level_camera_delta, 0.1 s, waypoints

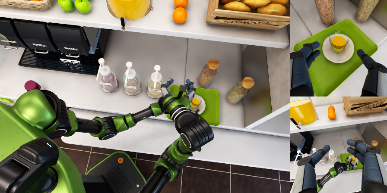R 124 698 341, 20 42 89, 98 0 -22, 42, tips 0 -30 145, 12 29 147, -12 29 146. L 279 1205 444, 56 66 50, 66 1 -75, 94, tips 0 56 145, 12 -55 146, -12 -55 146. Camera 1402, -1 92 38, 100 1 0

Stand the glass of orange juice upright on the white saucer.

R500500500499500500501t500500500i500500500m500501500 L479473483500500500501t500500500i500500500m500500500
